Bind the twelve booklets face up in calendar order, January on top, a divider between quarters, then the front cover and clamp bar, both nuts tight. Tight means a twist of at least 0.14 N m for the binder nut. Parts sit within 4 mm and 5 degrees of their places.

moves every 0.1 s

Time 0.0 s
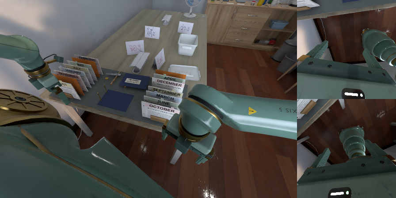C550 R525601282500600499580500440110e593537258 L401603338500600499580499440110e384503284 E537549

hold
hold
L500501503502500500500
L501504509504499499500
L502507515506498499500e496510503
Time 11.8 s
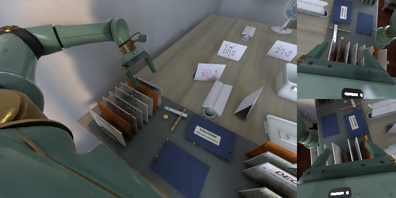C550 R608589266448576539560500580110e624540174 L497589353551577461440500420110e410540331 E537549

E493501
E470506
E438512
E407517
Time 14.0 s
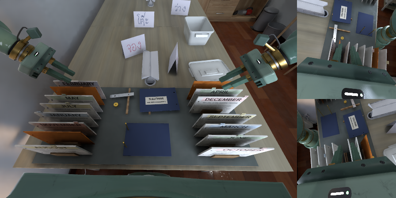C557 R567587324436576502503500600026e633538258 L426587329564577498497500400026e368538262 E502556

R500525501 L499507470
R500537501 L499510457500499500500
R501543502500499500500 L499513449
R501542501 L498514446
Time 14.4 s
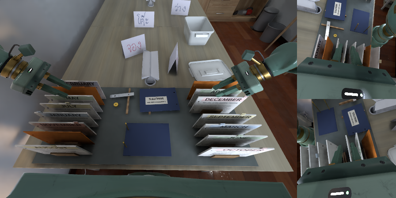C557 R567602324435576501502500600026e632543260 L426591313564577499498500400026e363538247 E502556

R500534501 L498512450
R500525500 L499510459
R500515500 L500507471500500500500
R501507500 L500504486
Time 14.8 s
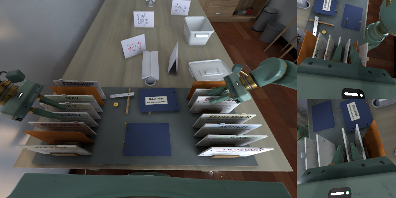C557 R567613325435576501501500600026e630547262 L426595295564577500499501400026e361535232 E502556

L500501496499500500500
hold
hold
hold
hold
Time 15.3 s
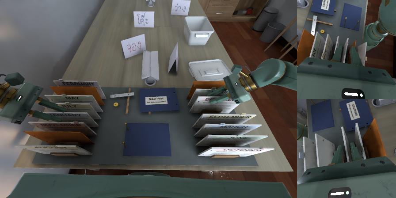C557 R567614325436577501502500600026e630547262 L426596294564577499499500400026e361535231 E502556

R499499499
hold
R500499500
hold
hold
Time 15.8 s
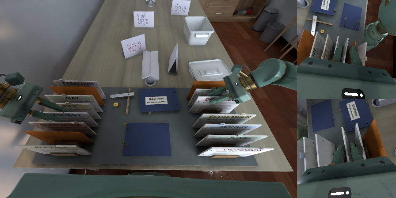C557 R567613325436577501502500600026e630547262 L426596294564577499499500400026e361535231 E502556

R500499499500500500474
hold
hold
R500500500
R500499500
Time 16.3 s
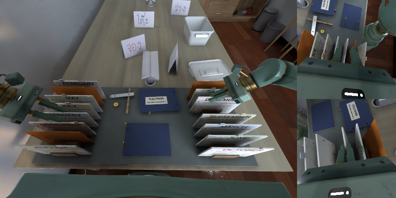C557 R567613325436577501501500600004e631547262 L426596294564577499499500400026e361535231 E502556

R500494500
R500486500
R500475499
R500467499
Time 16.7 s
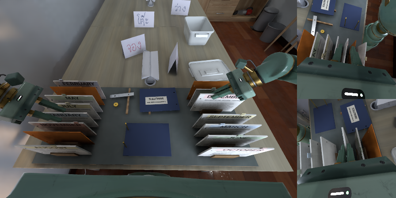C557 R567606325436577501502500600004e631545261 L426596294564577499499500400026e361535231 E502556

R500458499
R500451499
R500447499
R499446499
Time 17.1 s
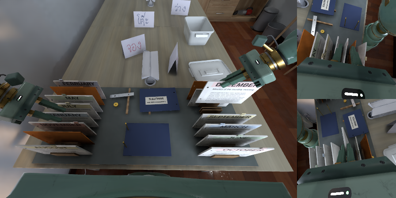C557 R567585324436577501502500600004e633539258 L426596294564577499499500400026e361535231 E502556

R493451497496500500500
R485459495491500499500e494485514
R477475493486501499500e491488520
R471490491483501499500
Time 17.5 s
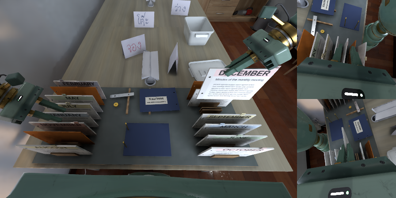C557 R560571322437577490503516599004e631533263 L426596294564577499499500400026e361535231 E502556

R469499490481501499500
R469502490481502499500
R469506490481502499500
R468507490481502499500
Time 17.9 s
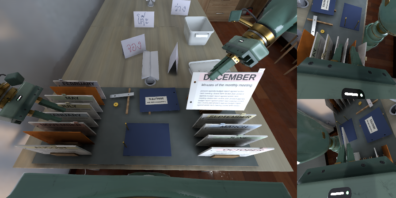C557 R547572318438572470506543590004e624534274 L426596294564577499499500400026e361535231 E502556

R468509490481502499500
R469511490480502499500
R469512490481501500500
R468514490481501499500
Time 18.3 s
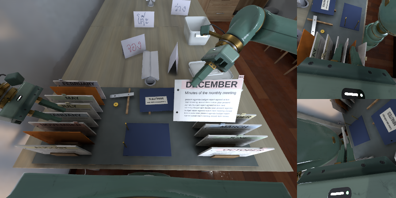C557 R533577313438562452509567574004e616538284 L426596294564577499499500400026e361535231 E502556

R468515490481502499500
R468516491481502499500
R467519491481502499500
R466522491481502499500
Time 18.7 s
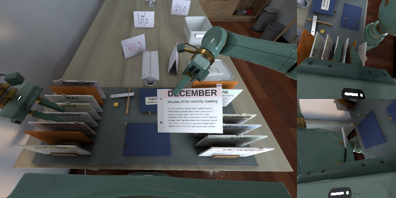C557 R519585309438547437512585552004e605546292 L426596294564577499499500400026e361535231 E502556

R465528492481502499500
R464533493482502499500
R464536493483502499500
R465538493483502499500
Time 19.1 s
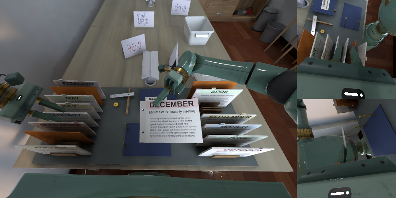C557 R503600306437529428514595526004e590558298 L426596294564577499499500400026e361535231 E502556

R467538493484502499500
R469538494486502499500
R479531496490502499500
R490522498
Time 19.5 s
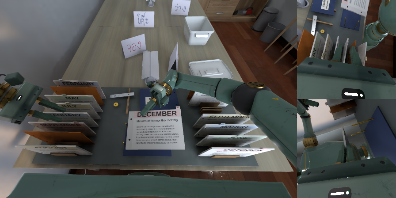C557 R493614304436517425516598508004e572571297 L426596294564577499499500400026e362535231 E502556

R498512500 L500499499
R501504500500500500500
hold
hold
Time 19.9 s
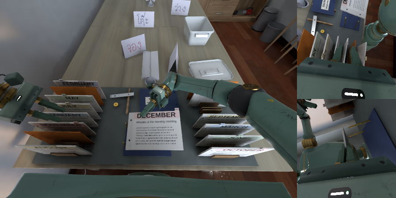C557 R492616304436517425516598509004e570573297 L425596294564577499499500400026e361535231 E502556

R492501499499500500500 L500511498
R485503498 L500523496
R484504498499500499500 L500532496
R487503499499500499500 L500535497
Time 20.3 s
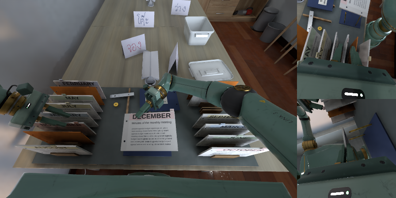C557 R487617304436516425516598507004e565574297 L426606293564576499499500400026e362536232 E502556

R493503499 L501529498
R497505500 L500520499
R499506500 L500510499
R499508499
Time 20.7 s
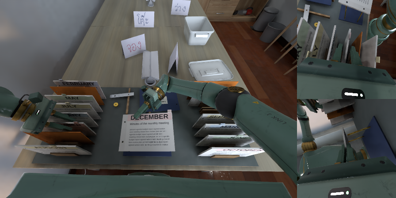C557 R485620304436516425516598507004e561575296 L426614293564576499499500400026e362538236 E502556

R500511499499500500500
R500513499
R500509500
hold
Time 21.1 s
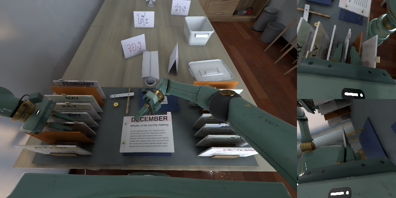C557 R486624303436515425516598507004e556577295 L426614293564577499499500400026e362538236 E502556

hold
hold
R500499499500500500521 L500500500500500500474
hold
hold
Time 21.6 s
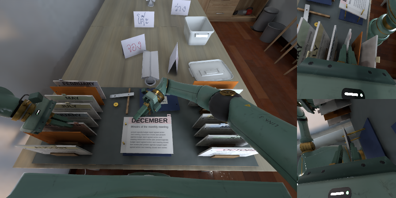C557 R485624303436516425516598507026e557577295 L426614293564577499499500400004e362538236 E502556

hold
R500501501502500500500 L500496499
R500504503506500500500 L500489499
R500508504511500500500 L500480500
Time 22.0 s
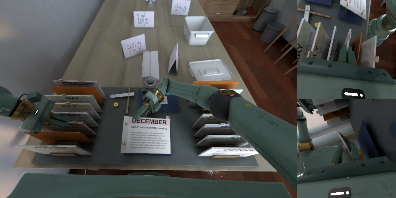C557 R485625304436518425516598511026e557577295 L426612293564577499499500400005e362537235 E502556

R501511506515500499500 L500471500
R501512507518500499500 L501463499
R501512507519500500500 L501455499
R500512505519500500500 L500451499e499498487
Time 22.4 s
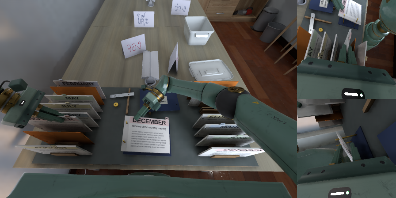C557 R485630307436536432516593534025e562575296 L426597293564577499499500400005e362535230 E502556

R501512504519500499500 L500448499
R501512504520501499500 L504449500499500499500
R500511504519501500500 L511453500495500499500
R500510504519500500500 L521463501490501500500
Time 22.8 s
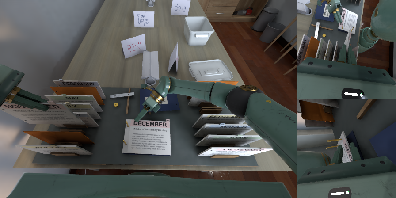C557 R485636308436554445517579559026e570573297 L427576293564577497499497400005e362534229 E502556

R501509503519500499500 L531481501485501500500
R501504503519500499500 L537494502483501499500
R501497505518500499500 L538500502482501499500
R506484504516500500500 L538502502481501499500
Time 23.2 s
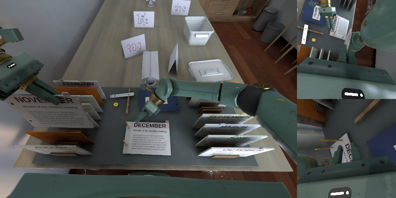C557 R486638310437568462517560578025e577570297 L441571294564573478497473404005e363536248 E502556

R515469500513498501500 L538504502481500499500
R524460494510497502500 L539506502482500500500e517505544
R530460487507496502500 L539508502482501500500
R533463483506495502500 L539510502482501499500
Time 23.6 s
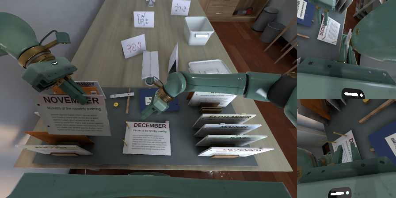C557 R495623308436572472513546588025e592559296 L458574295564564457496447415005e371539268 E502556

R534465482506494502500 L538512502482500499500
R536465482506495502500 L538513502482500500500
R538467481507495502500 L539514502481500500500
R540472480507495502500 L540515503481500500500
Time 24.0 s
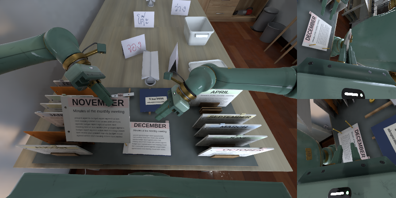C557 R510608301436573475506537593025e610549288 L474580296564549441495426433005e383546284 E502556

R543477480508496501500 L540517503481500500500
R545483480508497500500e539482459 L540520503482500499500
R547489479509498500500e536486452 L540524503482500499500
R547494478509499500500e533490445 L540528503483500500500
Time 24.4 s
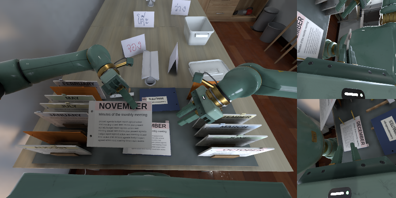C557 R529600293435574483502524597025e627542270 L492588298564530429494410456005e399557295 E502556

R548497478508499500500 L539531503485500500500
R548500477508499499500 L538533503486500500500
R548502476508499499500 L537534503486500500500
R547504474508500499500 L536535503486499500500
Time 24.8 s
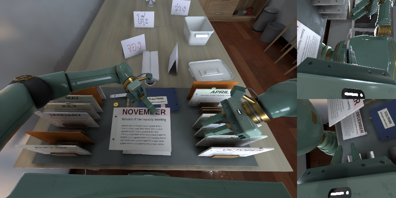C557 R549599284435576493502510599025e638539242 L508601299562513423493403478005e421569299 E502556

R546506473507500499500 L534535503487499500500
R540506475506499499500 L525530502491500500500
R530505480504499500500 L513522501496500501500
R519504487502500500500e495499472 L503514501
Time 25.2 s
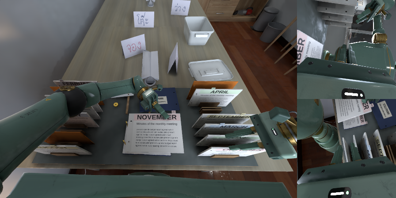C557 R565601274435576501502500600025e638535216 L519614301562502422493401491005e441577298 E502556

R509502494 L499506501500499500500
hold
hold
hold
